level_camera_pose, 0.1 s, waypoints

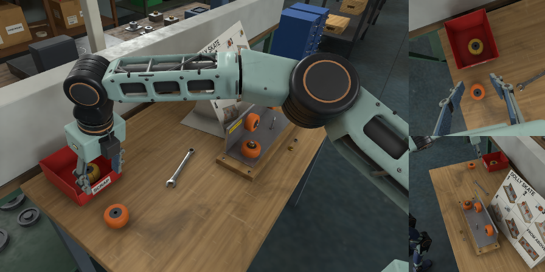R -220 498 426, -17 98 13, 62 0 79, 72. Camera 615, 3 65 76, 100 -5 0
R445625357483598513562500579072

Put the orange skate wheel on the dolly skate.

R450631347498600502563500577072
